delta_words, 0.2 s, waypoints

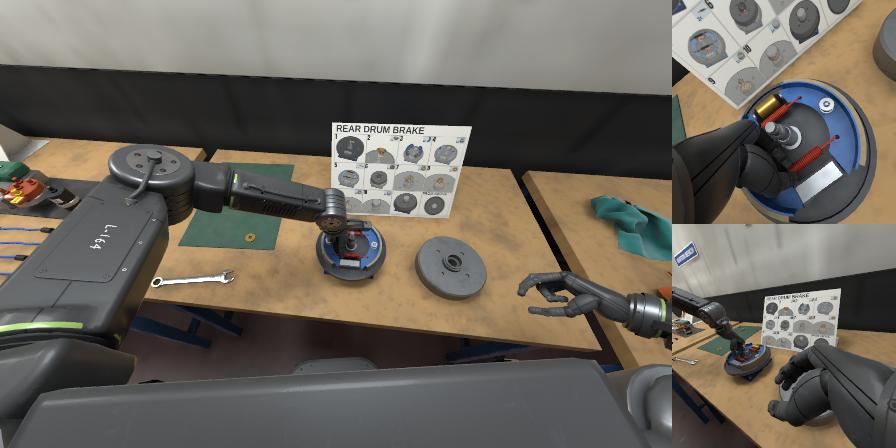R 360 423 126, -76 64 -9, -12 0 99, 19, tips 12 23 104, 20 55 105, 6 55 105, -8 33 56, -18 33 50. L 19 569 306, 6 88 -46, -9 -46 -88, 0, tips 12 -29 104, 14 -46 105, 6 -37 53, -8 -35 48, -18 -35 43. Base. Head -3 54. Camera 644, 0 81 58, 100 0 0

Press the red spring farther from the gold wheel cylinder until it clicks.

R right 0 tipaway 0 open 1t500499500i500500500r500500500l500500500 L up 1 close 1t502483494i503517492m500500500r499499500l500500500 B500500500
